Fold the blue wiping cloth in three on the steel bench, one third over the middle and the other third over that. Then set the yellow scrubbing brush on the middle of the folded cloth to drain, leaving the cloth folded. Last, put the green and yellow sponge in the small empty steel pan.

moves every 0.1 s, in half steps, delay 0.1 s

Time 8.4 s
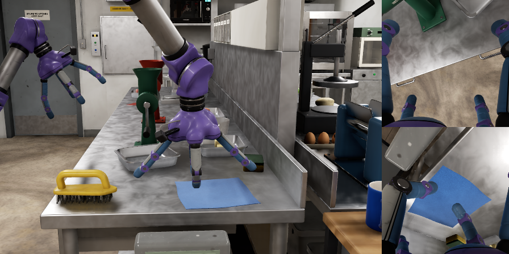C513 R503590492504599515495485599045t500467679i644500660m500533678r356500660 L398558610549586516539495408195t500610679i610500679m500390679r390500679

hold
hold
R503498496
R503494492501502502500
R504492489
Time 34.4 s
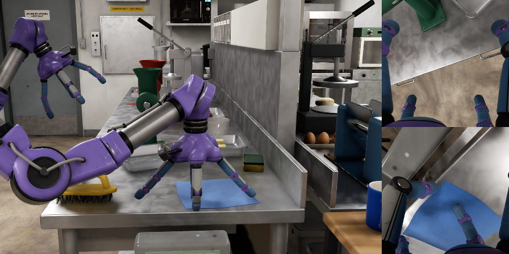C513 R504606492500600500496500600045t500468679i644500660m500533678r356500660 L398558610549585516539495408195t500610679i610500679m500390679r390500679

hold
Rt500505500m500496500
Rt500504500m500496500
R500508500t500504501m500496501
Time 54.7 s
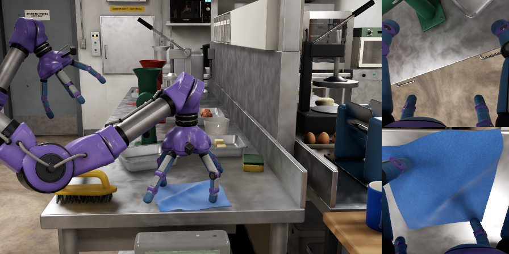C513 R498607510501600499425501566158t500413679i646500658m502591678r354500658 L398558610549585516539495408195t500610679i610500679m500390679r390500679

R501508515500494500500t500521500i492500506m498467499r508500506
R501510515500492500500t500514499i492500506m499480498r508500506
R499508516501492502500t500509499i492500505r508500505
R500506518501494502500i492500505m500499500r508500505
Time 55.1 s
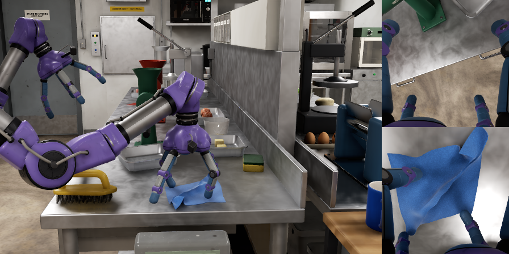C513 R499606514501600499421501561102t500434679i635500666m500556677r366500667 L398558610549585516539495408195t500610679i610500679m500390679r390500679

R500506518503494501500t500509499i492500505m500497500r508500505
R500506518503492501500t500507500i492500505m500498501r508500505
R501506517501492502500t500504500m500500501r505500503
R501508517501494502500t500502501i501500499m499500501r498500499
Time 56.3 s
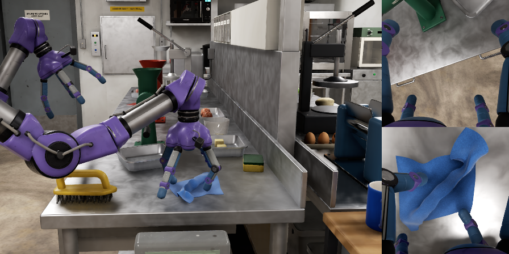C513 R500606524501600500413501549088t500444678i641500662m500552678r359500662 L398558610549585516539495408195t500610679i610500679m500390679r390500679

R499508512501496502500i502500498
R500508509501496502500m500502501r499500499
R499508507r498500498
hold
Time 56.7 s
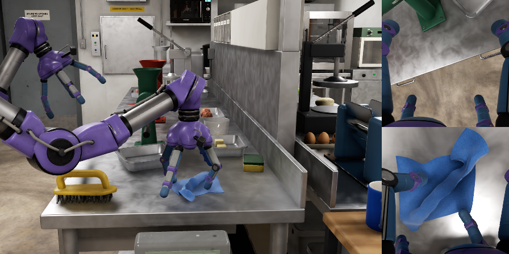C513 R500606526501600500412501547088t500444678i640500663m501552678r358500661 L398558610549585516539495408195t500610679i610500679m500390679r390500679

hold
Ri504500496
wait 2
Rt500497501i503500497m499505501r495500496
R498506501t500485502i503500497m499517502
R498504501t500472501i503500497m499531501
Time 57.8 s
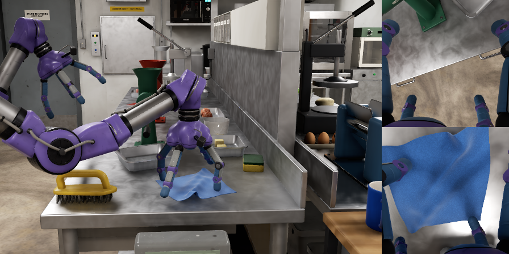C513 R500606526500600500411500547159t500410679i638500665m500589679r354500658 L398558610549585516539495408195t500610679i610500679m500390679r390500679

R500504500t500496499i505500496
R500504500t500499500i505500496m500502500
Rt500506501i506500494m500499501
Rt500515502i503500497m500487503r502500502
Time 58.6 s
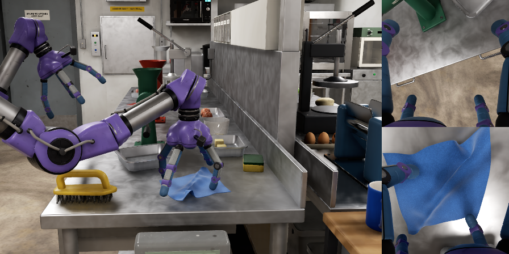C513 R500606527500600500411500546120t500431679i639500663m500571680r360500663 L398558610549585516539495408195t500610679i610500679m500390679r390500679

Rt500507499i492500505m500493498r508500506
Rt500505499i492500505m500499499r508500505
Rt500511500i492500505m500495499r508500505
Rt500508500i492500504m500497500r508500505
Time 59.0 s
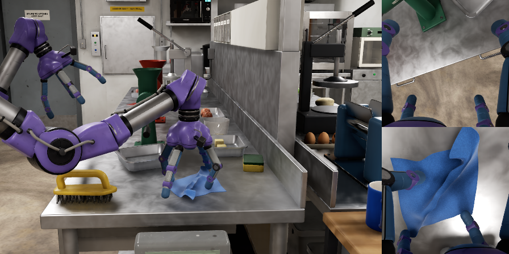C513 R500607526500600500411500547099t500441677i629500669m500559678r370500670 L398558610549585516539495408195t500610679i610500679m500390679r390500679

Ri494500504m500498500r506500503
R500502500t500503500i500500501m500499500r501500500
Rt500501501i506500497r495500497
Ri509500495m500500501r490500494
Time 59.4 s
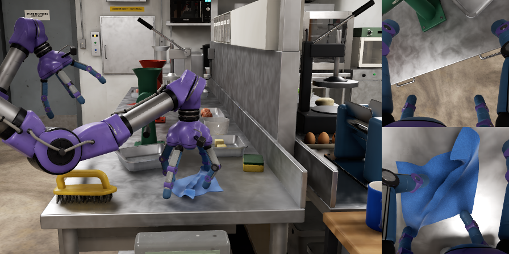C513 R500606526500600500411500547088t500448678i625500673m500557678r376500673 L398558610549585516539495408195t500610679i610500679m500390679r390500679

R500504500t500500501i510500494r490500494
Ri509500494r491500494
Rt500501500i506500495r493500495
R500504500i505500496r495500496
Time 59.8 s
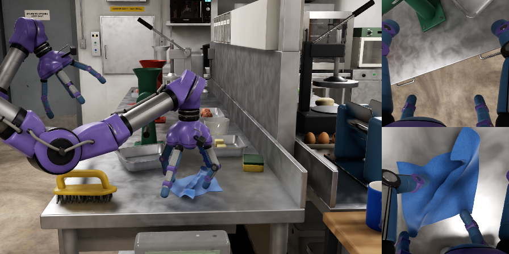C513 R500606526500600500412500547088t500449678i636500666m500557679r365500666 L398558610549585516539495408195t500610679i610500679m500390679r390500679

Ri504500496r496500496
Ri504500497r496500497
hold
Rr498500499
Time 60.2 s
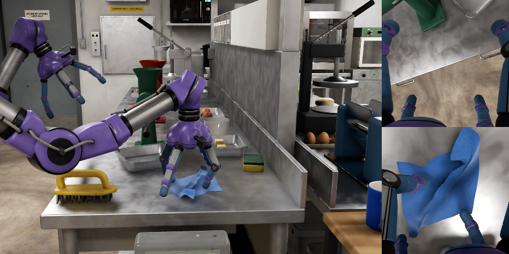C513 R500606526500600500412500547088t500449678i642500661m500557679r358500661 L398558610549585516539495408195t500610679i610500679m500390679r390500679

Rt500497501i501500499m500503500
R500502500t500483502i502500498m500514501r499500499
Rt500469502i503500497m500526501r497500497
Rt500467500m500527500
R499504498t500474498m500523499r496500496
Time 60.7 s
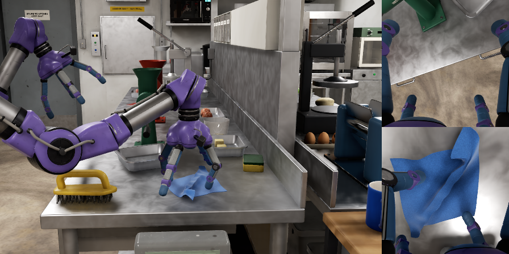C513 R500606526500600500411500547116t500433680i644500659m500569680r357500661 L398558610549585516539495408195t500610679i610500679m500390679r390500679

Rt500484497m500516498
Rt500490498m500511498r495500496
Rt500499500
Rt500505501m500498500r497500497
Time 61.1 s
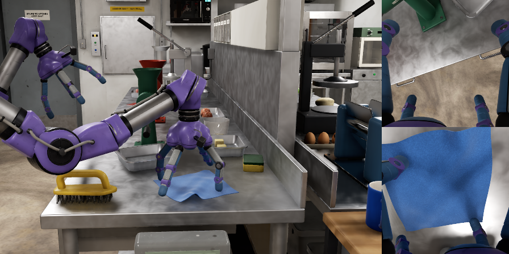C513 R499606526500600500411500547165t500407678i646500658m500592679r357500661 L398558610549585516539495408195t500610679i610500679m500390679r390500679

Rt500507501m500494501
Rt500506501m500493501
Rt500504501
Rt500504501i498500502m500489501r502500502
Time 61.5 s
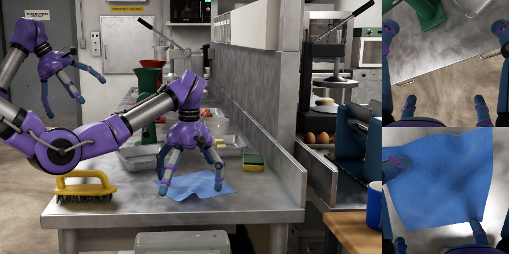C513 R500606526500600500412500547160t500411678i646500658m500591678r354500657 L398558610549585516539495408195t500610679i610500679m500390679r390500679

Rt500512501i493500506m500477501r507500506
Rt500518500i492500506m500472499r507500506
Rt500513499i492500506m500483499r508500506
Rt500509499i492500506m500492499r508500506
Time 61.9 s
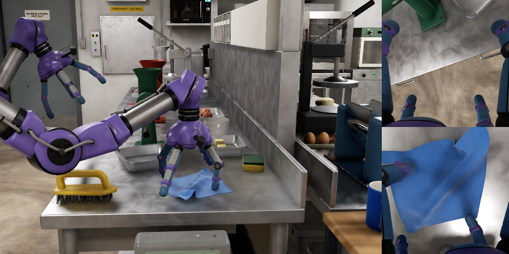C513 R500606526500600500411500547127t500423680i640500662m500569679r359500662 L398558610549585516539495408195t500610679i610500679m500390679r390500679

Rt500505500i492500505r508500506
Rt500506500i492500505m500497500r508500505
Rt500506500i492500505m500497500r508500505
Ri496500503r505500503
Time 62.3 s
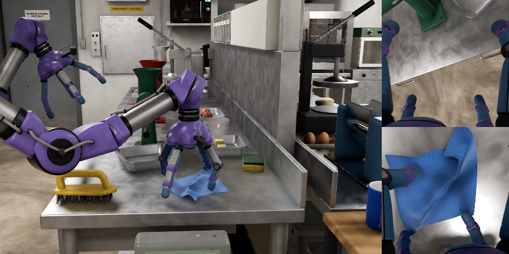C513 R500606526500600500412500547110t500432679i630500669m500561678r368500669 L398558610549585516539495408195t500610679i610500679m500390679r390500679

Rt500503500i502500499r499500499
Rt500502500i507500496r494500496
Ri509500494r492500495
Ri508500494r492500495
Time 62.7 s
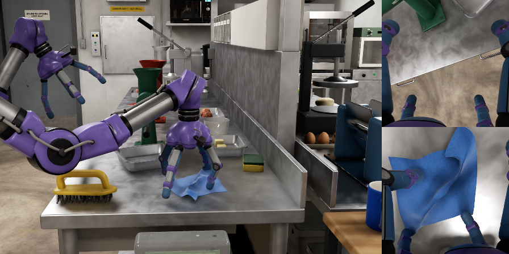C513 R500606526500600500412500547104t500436679i630500670m500560678r370500670 L398558610549585516539495408195t500610679i610500679m500390679r390500679

Ri507500495r493500495
Ri506500496r494500496
Rt500498501i504500497m500503501r496500497
Rt500487501i503500497m500516502r496500497
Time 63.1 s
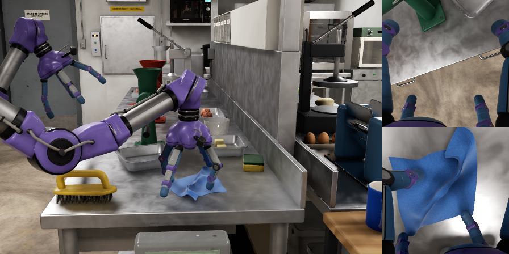C513 R500606526500600500412500547103t500436679i640500663m500560678r361500663 L398558610549585516539495408195t500610679i610500679m500390679r390500679

Rt500476500i505500496m500530501r496500496
Rt500475499i505500496m500531499r495500496
Rt500479499m500527498r497500497
Rm500518497r495500496
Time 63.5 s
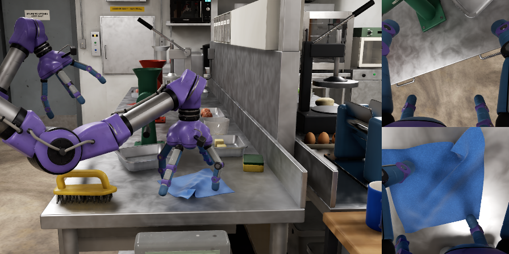C513 R500606526500600500411500546141t500418680i644500659m500579680r357500661 L398558610549585516539495408195t500610679i610500679m500390679r390500679

Rt500492499m500509498
Rt500497499m500499500r498500498
Rt500499499m500495501
Rt500501500
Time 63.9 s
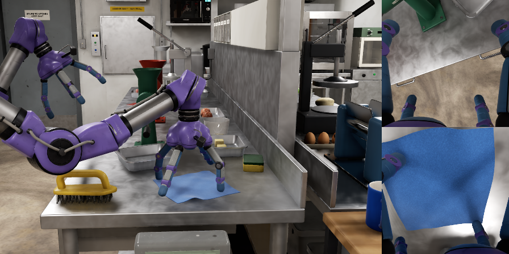C513 R499607526500600500412500547179t500401678i646500658m500600677r354500658 L398558610549585516539495408195t500610679i610500679m500390679r390500679

Rt500502501m500497501
Rt500504501m500494501
Rt500508502i497500502m500489502r505500504
Rt500512502i493500506m500484502r507500506
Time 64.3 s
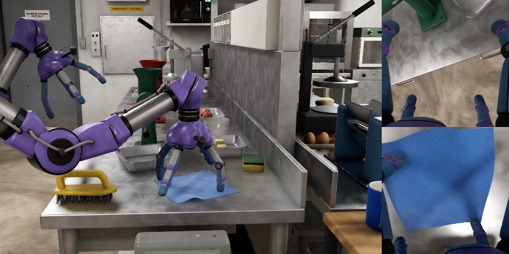C513 R500606526500600500411500547170t500404679i646500658m500593679r355500658 L398558610549585516539495408195t500610679i610500679m500390679r390500679

Ri492500506r508500506
Rt500505500i492500506m500495500r508500506
Ri492500506r508500506
Rt500501499i492500505m500501499r508500505
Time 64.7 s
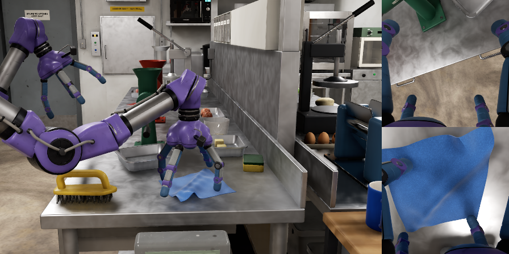C513 R500606526500600500411500547148t500413680i636500665m500582680r364500666 L398558610549585516539495408195t500610679i610500679m500390679r390500679

R500502500t500502499i493500504m500500499r507500504
Rt500503499i499500501r501500500
Rt500503500i504500497m500499500r495500497
Ri507500496m500499500r492500495
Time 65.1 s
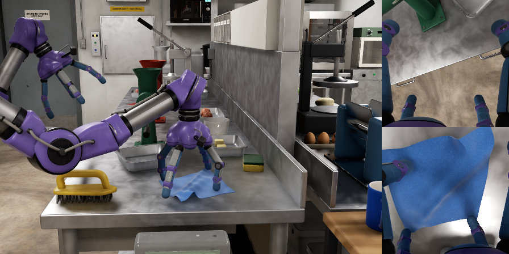C513 R500606526500600500411500547146t500416679i631500669m500582679r371500669 L398558610549585516539495408195t500610679i610500679m500390679r390500679

Ri507500495r492500495
Ri506500496r494500496
Ri504500496r495500496
Ri504500497r497500497
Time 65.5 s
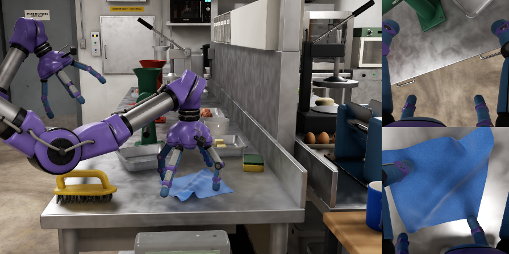C513 R500606526500600500411500547145t500417679i639500664m500581679r361500664 L398558610549585516539495408195t500610679i610500679m500390679r390500679

Ri503500497r497500498
Ri502500498r497500498
Ri501500499
Ri502500499r499500499
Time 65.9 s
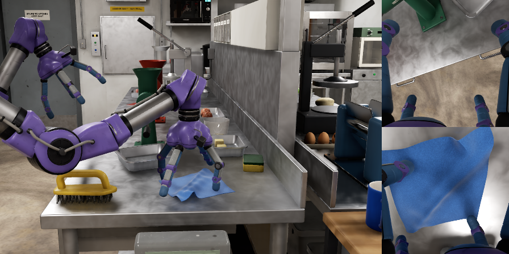C513 R500606526500600500411500547145t500417679i642500661m500581679r357500660 L398558610549585516539495408195t500610679i610500679m500390679r390500679

hold
Rt500498500i501500499m500502500r499500499
Rt500488502i501500499m500513502r497500497
Rt500481501i502500498m500521501r496500496
Rt500480500i502500498m500524499r495500496
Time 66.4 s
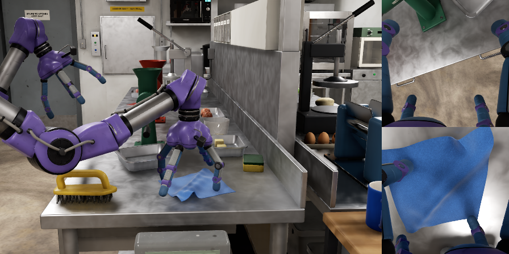C513 R500606526500600500411500547153t500412680i644500660m500585680r358500661 L398558610549585516539495408195t500610679i610500679m500390679r390500679

Rt500486498m500519497
Rt500490498m500514497
Rt500490497m500506499r499500499
Rt500493497m500499500
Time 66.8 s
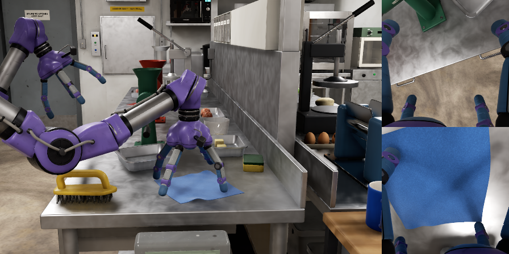C513 R500606526500600500411500547195t500390679i646500658m500612678r354500657 L398558610549585516539495408195t500610679i610500679m500390679r390500679

Rt500501500m500495501
Rt500505502
Rt500505502
hold
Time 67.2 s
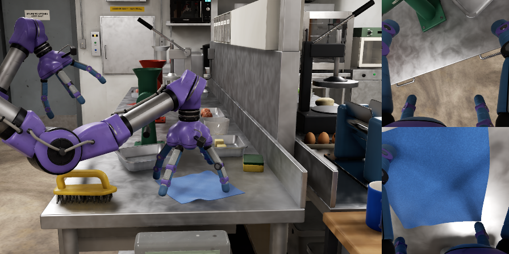C513 R500606526500600500411500547195t500387678i646500658m500610679r354500657 L398558610549585516539495408195t500610679i610500679m500390679r390500679

hold
Rt500501500
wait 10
R500486500t500513500m500488500
R500472500501500497500
R499462498503500496500t500511500m500489500
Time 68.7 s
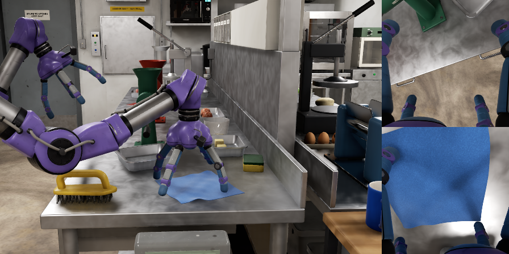C513 R499606526500600500411500547192t500394679i646500658m500606679r354500657 L398558610549585516539495408195t500610679i610500679m500390679r390500679

R498464496t500506500m500489500
R499470489502504499500t500505500m500489500
R499478485502508499500t500505500m500489500
R499488485503514501500t500506500m500489500
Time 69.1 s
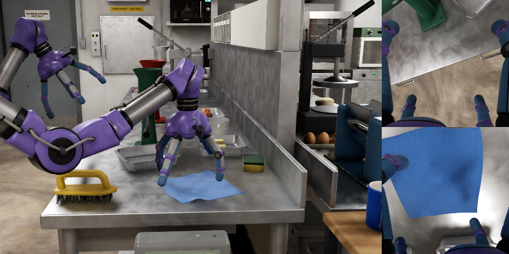C513 R499598525502600502412501548163t500407679i646500658m500590679r354500657 L398558610549585516539495408195t500610679i610500679m500390679r390500679

R500494487503518501500t500508500m500489500
R499496485503520501500t500508500m500489500
R498496481503520501500t500508500m500488500
R499496479503522501500t500508500m500488500
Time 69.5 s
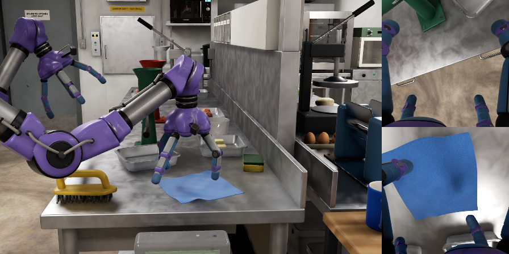C513 R499596522503600504419500558140t500416679i646500658m500576679r354500657 L398558610549585516539495408195t500610679i610500679m500390679r390500679

R498498477501522502500t500508500m500488500
R499498479503520501500t500508500m500488500
R499498479503520501500t500508500m500488500
R499498479503520501500t500511500m500488500
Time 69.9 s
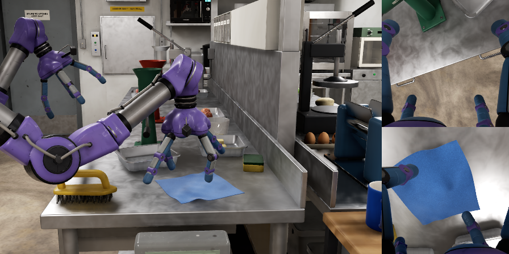C513 R499595518503600505428499569119t500425679i646500658m500564679r354500657 L398558610549585516539495408195t500610679i610500679m500390679r390500679

R499498479503520501500t500512500m500487500
R500498478503520501500t500512500m500487500
R498500477503520501500t500512500m500487500
R499498479503520501500t500512500m500487500
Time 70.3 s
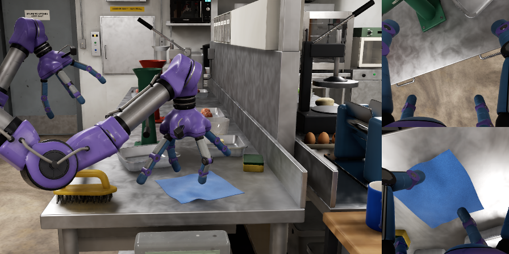C513 R498595513504600506441497580086t500441679i646500658m500547679r354500657 L398558610549585516539495408195t500610679i610500679m500390679r390500679

R499498479503522501500t500513500m500494500
R499498479503522501500t500513500m500494500
R498498477503520501500t500513500
R499498479503520501500t500502499m500495498
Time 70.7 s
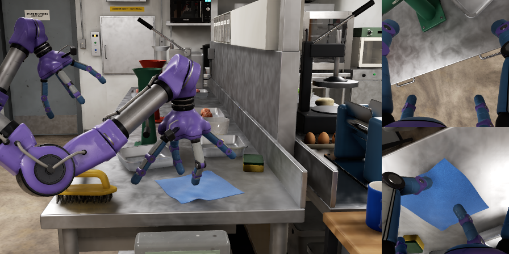C513 R498594508505600508455495589059t500457679i646500658m500536679r354500657 L398558610549585516539495408195t500610679i610500679m500390679r390500679

R499498479501520502500t500507496i496500504m500486494r504500504
R498498481503518501500t500503499i500500501m500496498r501500501
R498498481503516501500t500510498i496500503m500491497r503500503
R500500487501510502500t500513496i495500504m500485493r505500504
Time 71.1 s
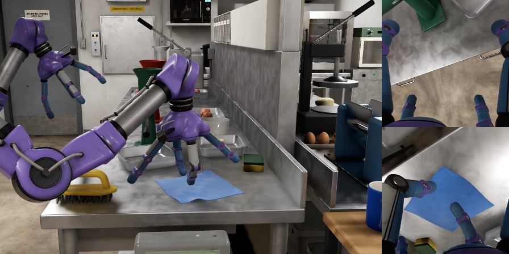C513 R498594504506599509468494594040t500466677i644500659m500526676r356500659 L398558610549585516539495408195t500610679i610500679m500390679r390500679

R501498497t500514494i492500506m500482491r508500506
Rt500494503i503500497m500512505r497500497
Ri508500494r493500494
R500504500t500490505m500518508
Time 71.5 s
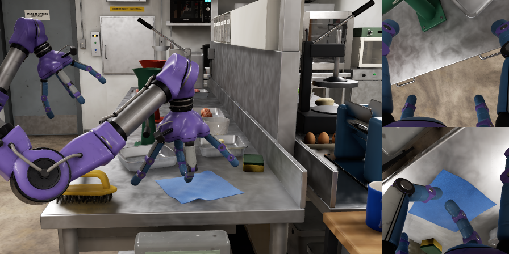C513 R497594502506599509472493596013t500479673i633500668m500512669r362500664 L398558610549585516539495408195t500610679i610500679m500390679r390500679

R502516499496500502500
R504530498493500503500i505500496
R502538499491498504500i505500496
R502542499491498504500i505500496
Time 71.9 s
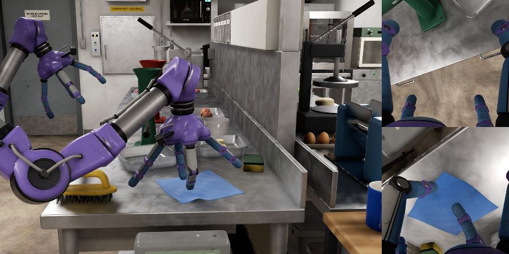C513 R498597502504600507472495596045t500467679i641500662m500532679r354500658 L398558610549585516539495408195t500610679i610500679m500390679r390500679

R502538499491500504500
R502532499493500503500
R502518499
R502506499498500501500
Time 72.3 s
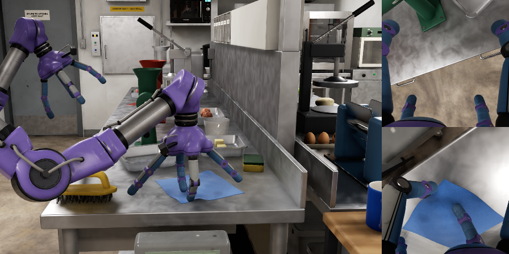C513 R498605501500600500472500596046t500467679i645500658m500532679r354500658 L398558610549586516539495408195t500610679i610500679m500390679r390500679

hold
R498500501
hold
R500504500
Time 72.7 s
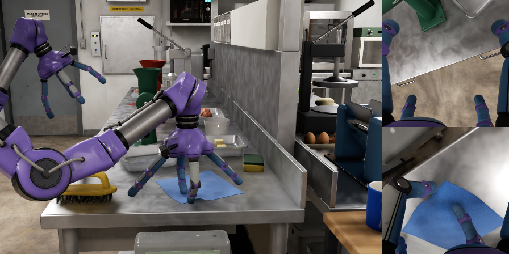C513 R498606501500600500472500596046t500467679i646500658m500532679r354500658 L398558610549585516539495408195t500610679i610500679m500390679r390500679

R500506500
R500506500
R500506500
Rm500501500
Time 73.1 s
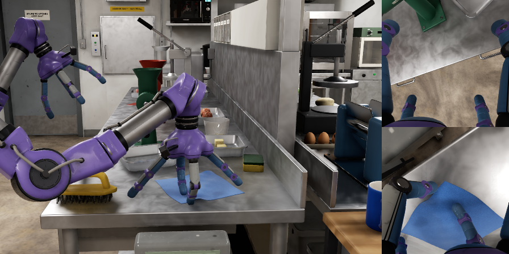C513 R498606501500600500472500596045t500467679i646500658m500532679r354500658 L398558610549585516539495408195t500610679i610500679m500390679r390500679

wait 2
Rt500504501m500496501
hold
Rt500505500m500496500
Rt500506500m500495500
